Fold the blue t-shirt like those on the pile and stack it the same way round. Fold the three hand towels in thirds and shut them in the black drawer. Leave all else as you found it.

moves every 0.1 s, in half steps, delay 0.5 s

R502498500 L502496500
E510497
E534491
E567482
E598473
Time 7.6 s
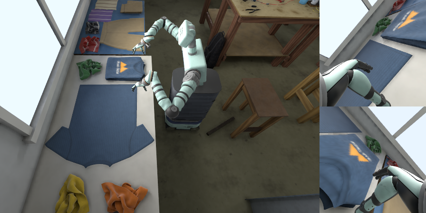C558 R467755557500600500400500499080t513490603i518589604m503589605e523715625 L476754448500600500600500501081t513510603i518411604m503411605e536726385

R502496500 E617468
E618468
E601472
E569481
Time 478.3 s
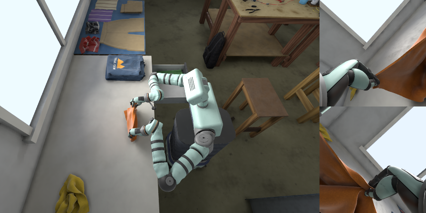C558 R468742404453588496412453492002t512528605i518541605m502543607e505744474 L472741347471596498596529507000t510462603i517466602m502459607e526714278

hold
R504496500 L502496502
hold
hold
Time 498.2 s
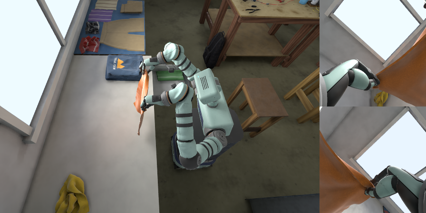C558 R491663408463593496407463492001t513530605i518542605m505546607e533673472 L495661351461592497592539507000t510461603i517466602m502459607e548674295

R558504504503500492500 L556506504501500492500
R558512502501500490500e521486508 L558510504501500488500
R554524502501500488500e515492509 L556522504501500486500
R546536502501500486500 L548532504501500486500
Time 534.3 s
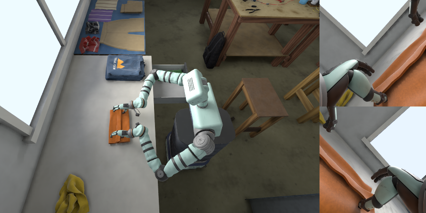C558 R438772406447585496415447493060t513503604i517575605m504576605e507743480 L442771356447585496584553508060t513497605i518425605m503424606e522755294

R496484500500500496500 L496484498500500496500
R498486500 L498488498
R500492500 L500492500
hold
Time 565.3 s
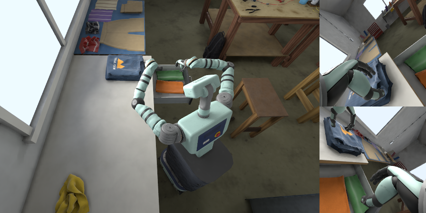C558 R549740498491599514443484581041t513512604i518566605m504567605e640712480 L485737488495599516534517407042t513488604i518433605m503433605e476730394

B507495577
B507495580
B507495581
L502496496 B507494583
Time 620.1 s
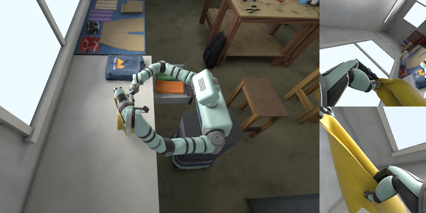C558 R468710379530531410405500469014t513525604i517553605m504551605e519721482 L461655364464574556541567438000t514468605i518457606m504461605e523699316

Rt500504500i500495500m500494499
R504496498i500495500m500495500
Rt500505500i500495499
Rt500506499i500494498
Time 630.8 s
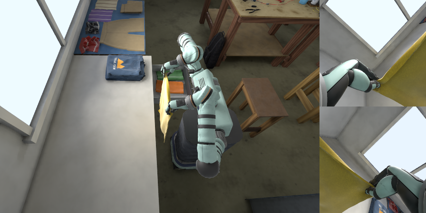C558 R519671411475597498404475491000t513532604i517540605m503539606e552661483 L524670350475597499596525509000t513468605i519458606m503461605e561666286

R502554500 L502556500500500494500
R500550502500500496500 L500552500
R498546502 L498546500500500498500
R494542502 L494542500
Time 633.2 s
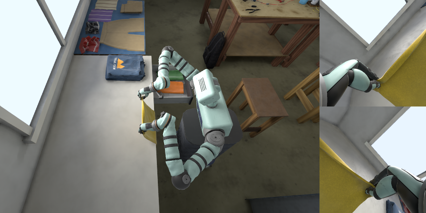C558 R482726408476597498403476491000t513532604i517540605m503539606e527690485 L488726347476597499597524509000t513468605i519458606m503461605e540706279

R456526499 L454524494
R454526496 L456524495498500504500
R454526496 L456524493
R454526496500500504500 L454524494500500504500
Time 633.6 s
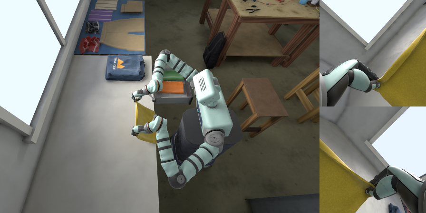C558 R470734407475597498404475491000t513532604i517540605m503539606e522698482 L476734347475597499596525508000t513468605i519458606m503461605e536717282

R452524498 L454522494
R454524498500500504500 L454524496
R456524497 L454524496500500504500
R456522497 L454522496
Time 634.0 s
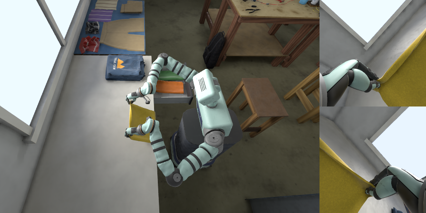C558 R461739406474596498404474492000t513532604i517540605m503539606e520702480 L467739346474597498596526508000t513468605i519458606m503461605e535721284

R454520496500500504500 L454520496
R454518496 L456520497
R458518499 L458522497500500504500
R460518499 L458520495
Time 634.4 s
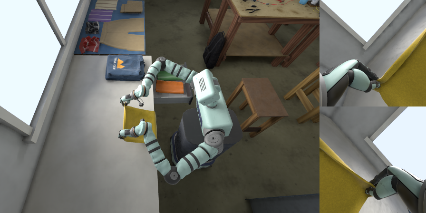C558 R450745405472596498404472492000t513532604i517540605m503539606e517708476 L456745345473596499596527508000t513468605i519458606m503461605e532725287

R458516497500500504500 L458516495
R458514497e491514467 L460514495500500504500
R460516499500500504500e491514467 L462514495
R460512499e491518465 L464512495498498504500
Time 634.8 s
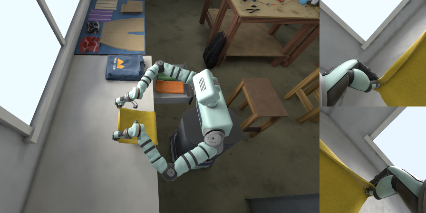C558 R440750404471596498405471492000t513532604i517540605m503539606e514712471 L446750344472596499596528508000t513468605i519458606m503461605e530729292

R460512499500500504500e493518461 L464510497
R462510499 L464510497500500504500
R464508497500500504500 L464508497
R466510497500500504500 L464510495500500504500
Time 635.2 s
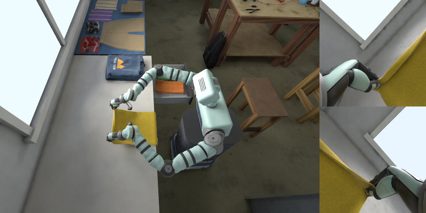C558 R431755404470595498405470492000t513532604i517540605m503539606e512715465 L436754344471596499595529508000t513468605i519458606m503461605e527731297

R466508497500500504500 L464508495
R466508497500500504500 L464508497498500504500
R470508500 L468508498
R484504501 L482502499
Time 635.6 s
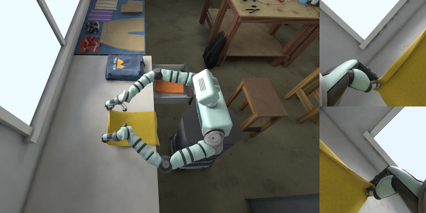C558 R421758403469595498405469492000t513532604i517540605m503539606e511718458 L428757343469595498595531508000t513468605i519458606m503461605e525731303

hold
hold
L506496500500500502500
R506496502500500502500
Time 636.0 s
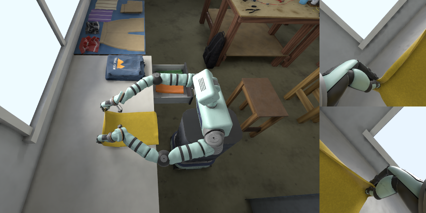C558 R412761402467594497406467492000t513532604i517540605m503539606e510722446 L418761342468595498594533508000t513468605i519458606m503461605e522730314

L504498498
hold
hold
hold
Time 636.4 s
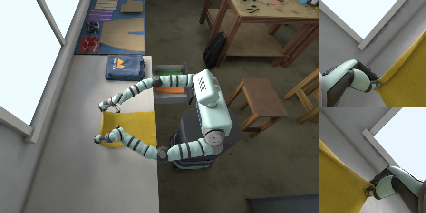C558 R410761402467594497406467492000t513532604i517540605m503539606e510722445 L416761342467594498594533508000t513468605i519458606m503461605e521730315

R508496503
R510496505 L506496500
hold
hold
hold
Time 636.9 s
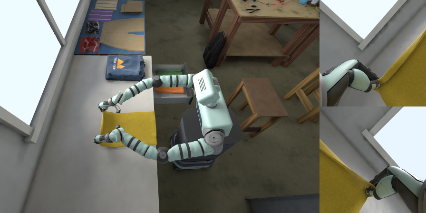C558 R410761402466594497406466492000t513532604i517540605m503539606e510722445 L416761342466594498594534508000t513468605i519458606m503461605e521730314

B503500500
B513499500
R502498500 B525499500
B533499500
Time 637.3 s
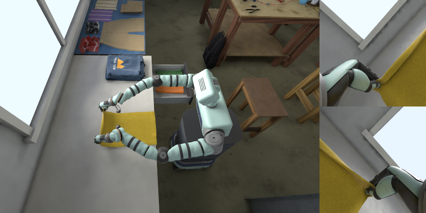C558 R411761402466594497406466492000t513532604i517540605m503539606e510722446 L416761342466594498594534508000t513468605i519458606m503461605e521731314

B532499500
B525499500
hold
hold
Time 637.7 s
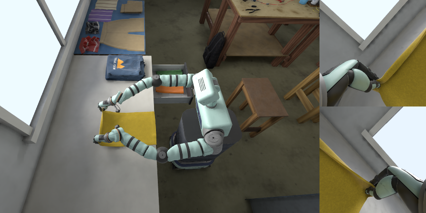C558 R408760402465594497407465492000t513532604i517540605m503539606e508722446 L414760342466594498594534508000t513468605i519458606m503461605e519731314

hold
hold
R500508502
hold
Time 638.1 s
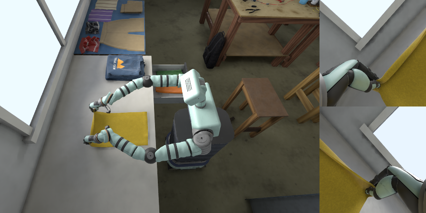C558 R393763401467594497406467492000t513532604i517540605m503539606e495722445 L399763341467594498594533508000t513468605i519458606m503461605e506731314

hold
hold
R508492501
L506496498
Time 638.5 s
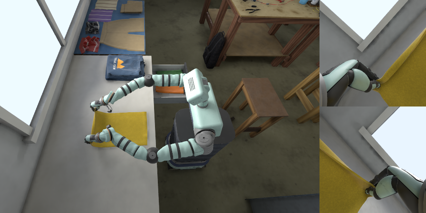C558 R396761402466594497406466492000t513532604i517540605m503539606e494722446 L401760341466594498594534508000t513468605i519458606m503461605e506730314

L504498500
R506496502 L504496500
R518488503 L514486501
R530480502 L524478500500500498500
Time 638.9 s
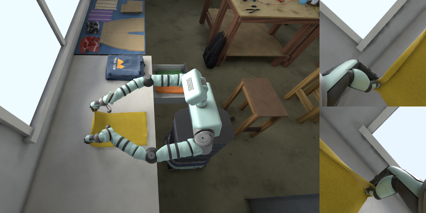C558 R395761402466594497406466492000t513532604i517540605m503539606e494722446 L401761341466594498594534508000t513468605i519458606m503461605e506730314

R534478501 L530476500500500496500
R536478501 L530476500500500494500
R538480503 L534476503500500494500
R538482503 L536478505500500494500
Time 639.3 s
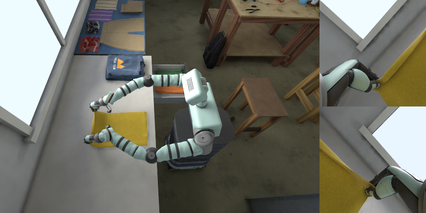C558 R395761402466594497406466492000t513532604i517540605m503539606e494722446 L401761342467594498594534508000t513468605i519458606m503461605e506731314

R542484503 L540482505500500494500
R546484504 L544482503501500492500
R546486504 L544484503501500490500
R546490504e506490525 L546490506501500490500
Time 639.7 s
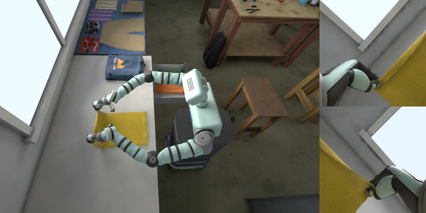C558 R402757402465594497407465492000t513532604i517540605m503539606e495720454 L407756341469595498595531508000t513468605i519458606m503461605e507730308

R548494504 L546494506501500490500
R550496506 L546496506501500490500
R550502504500500500500 L548502504501500488500
R548506504 L550508504501500488500e509498483
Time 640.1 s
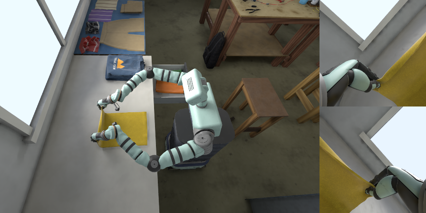C558 R412754402465594497407465492000t513532604i517540605m503539606e497717464 L416753342475597498596525508000t513468605i519458606m503461605e509729301

R546510504500500500500 L548510504501500490500
R546514504 L546512506501500490500
R544516503500500502500 L542518505501498488500
R540518503 L538522505501498488500
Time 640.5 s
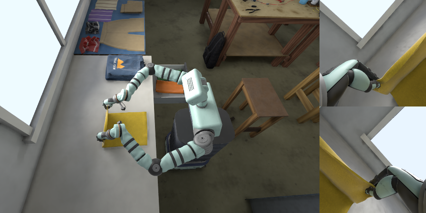C558 R421754403465594497407465492000t513532604i517540605m503539606e498716469 L425752343480598498598520508000t513468605i519458606m503461605e511729297

R538522503 L536524505503500490500
R536524503500500500500e503510508 L534524503503500490500
R534526505500500502500e503510508 L532526502501500490500
R532524504 L530524502501500492500
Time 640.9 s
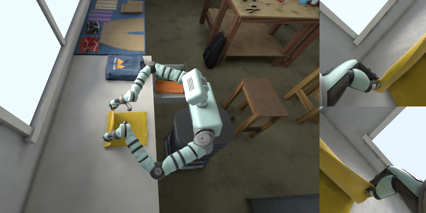C558 R430757404464593497407464492000t513532604i517540605m503539606e500717474 L435756344488599499599513508000t513468605i519458606m503461605e514730293

R530526502 L526524502501500492500
R526526502500500502500 L524524502501500490500
R524524502 L522524502501500492500
R522522502 L520522502501500492500
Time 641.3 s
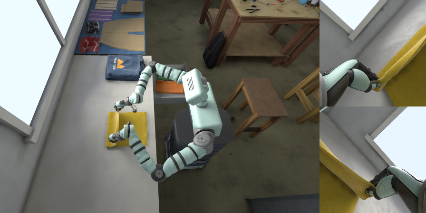C558 R439763405463593497408463492000t513532604i517540605m503539606e502720478 L443763345496600500600504509000t513468605i519458606m503461605e516732290

R514510499 L514512499
R506502500
L502496500
hold
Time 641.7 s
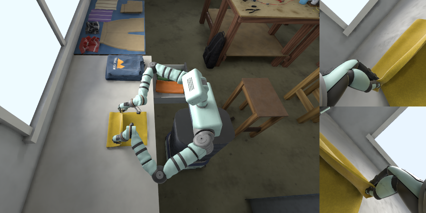C558 R444769405462592497408462492000t513532604i517540605m503539606e503724480 L448769346502600501600498509000t513468605i519458606m503461605e517735288

hold
hold
R500496500 L500496500
R498496498
R498498498 L500498500
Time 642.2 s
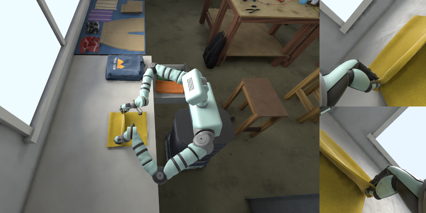C558 R446771405462592497408462492000t513532604i517540605m503539606e503725480 L450771345504600501600496509000t513468605i519458606m504461605e517735288

hold
L502496500
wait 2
R502496500
hold
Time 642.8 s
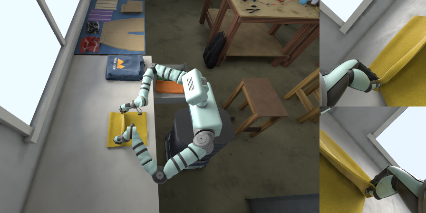C558 R445771405462592497408462492000t513532604i517540605m503539606e503725480 L449771345504600501600496509000t513468605i519458606m504461605e517735288

R504498500500500502500 L504500500
R508502499500500504500 L508504501500500498500
R510506499500500506500 L510506501
R512508501500500506500 L512506501500502498500
R512510501500500506500 L512508501500502496500
R512510501 L512508501
R510506501500500504500 L508506501500500498500
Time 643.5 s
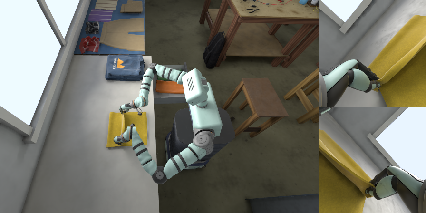C558 R446772405461592497408461492000t513532604i517540605m503539606e503725480 L450771346504600501600496509000t513468605i519458606m504461605e517735288

hold
hold
hold
Rt504532483i498480489m501489493 Lt504466481i496523487m501509494
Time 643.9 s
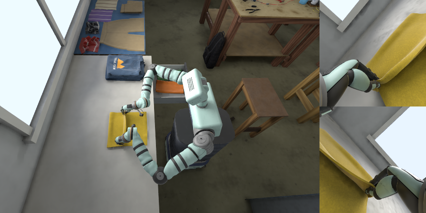C558 R448775405457590496410457492000t513532604i517540605m503539606e503729480 L452774346506600501599493508000t513468605i519458606m504461605e518737288

Rt501515493i500495497m500502498 Lt502483492i498508496m500497498
Rt500493500i500514501m500518500 Lt500507499i499487501m500483500
Rt499483501i500520501m500522500 Lt500517500i499480500m500480501
Rt499480500i499520499m500520499 Lt500519500i500480498m501483500
Rt500487500i500513499m500511499 Lt500513500i500488499m500489500
Rt500496500i500505500m500504500 Lt500504500i500496500
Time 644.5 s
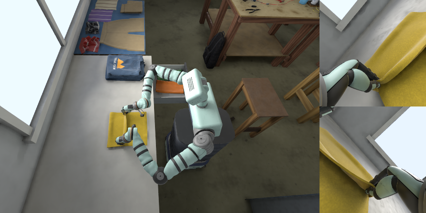C558 R448775405456590496411456492000t513532604i518541605m503539606e503730481 L452774346507600501599493508000t513468605i518458606m503460605e518737288

L504496500
hold
hold
hold
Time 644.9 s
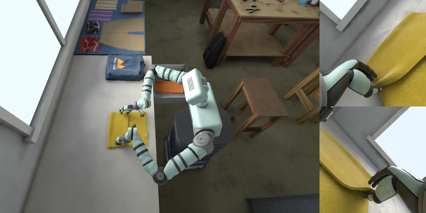C558 R448775405456590496411456492032t513517605i518561605m503562605e503730481 L452774346507600501599493508032t513484604i517438605m504440605e518737288

hold
hold
hold
R510496503 L504492500
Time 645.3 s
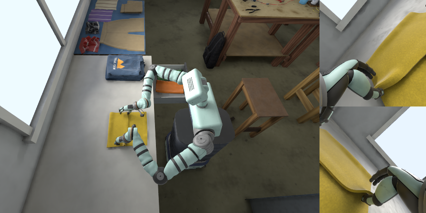C558 R448775405456590496411456492036t513515605i518564606m503564606e503730481 L452774346507600501599493508037t513485605i517436606m503436605e518737288

R518496503 L506488500500498502500
R522496504500500498500e500494502 L508484501500498504500
R522496504502500496500 L510482501500500504500
R522494502502500494500 L514480501500500504500
R522492502500500494500 L518478499498500506500
R524490502501500492500 L522478500500500506500
R524488504501500492500 L522480502500500504500
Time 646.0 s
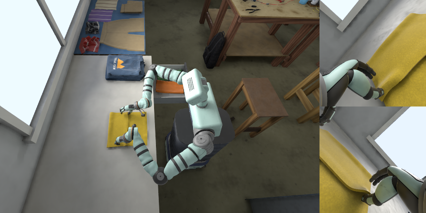C558 R450775406456590496410456492036t513515605i518564606m503564606e504730481 L453773346506600501599494509037t513485605i517436606m503436605e518736287

R524486502501500490500 L522482502500500504500
R522486502501502488500 L524484504
R520484502501502488500 L524486504500500502500
R520482502501500488500 L524488502
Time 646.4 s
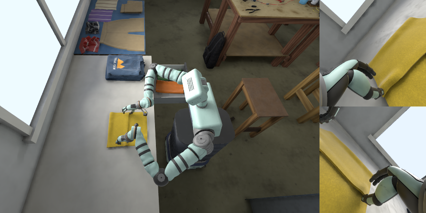C558 R455774406460592497409460491036t513515605i518564606m503564606e504728482 L456769346502600500600498509037t513485605i517436606m503436605e519735285

R520482502501500488500 L526490502500500502500
R520482502501500488500 L526492502
R520484502501500488500 L522494502500500502500
R516484501501500490500 L520494502
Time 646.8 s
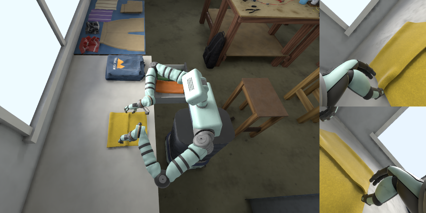C558 R460772407468595498406468492036t513515605i518564606m503564606e504726483 L461766346499600500600501509037t513485605i517436606m503436605e520733283

R510488501
hold
hold
hold
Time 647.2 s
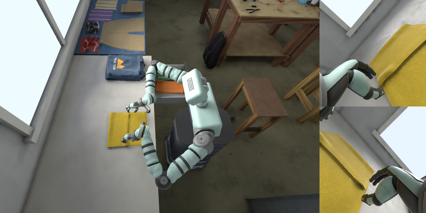C558 R464769407476597498403476492036t513515605i518564606m503564606e504722484 L466765347498600500600502509037t513485605i517436606m503436605e522732281

R520498500500500498500t500499500i500501500m500501500 L522498504500500502500
R538500499500500496500 L542498505
R546502502500500494500 L550500506500500502500
R546502502502500494500e498492496 L550504506
R544504501502500494500e498492496 L548510508498500502500
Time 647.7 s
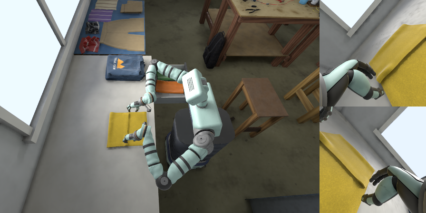C558 R466767407480598498402480492036t513515605i518564606m503564606e505720484 L467764347497600500600503509037t513485605i517436606m503436605e522731281

R544506501501500492500e498498496 L546514508
R542510501501500492500e498502498 L542516505500500502500
R536510503501500492500 L538516503
R530512502501500492500 L534518503
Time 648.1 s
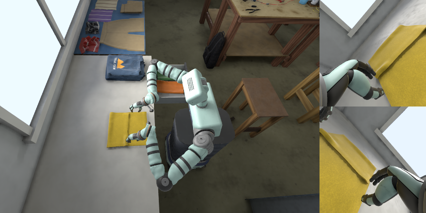C558 R472768407482598498402482491038t513514605i518564606m503565606e505720484 L474765348496600500600504509037t513485605i517436606m503436605e524731279

R526520502500500494500 L528524502
R520526502500500494500 L522528504
R516530499 L518530503500500500500
R512518499500500498500 L510518501
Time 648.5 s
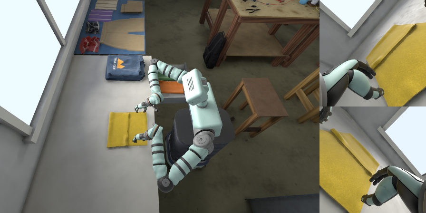C558 R482770408487599499401487491038t513514605i518564606m503565606e504719484 L484768349494600500599506509037t513485605i517436606m503436605e525732278

hold
hold
hold
hold
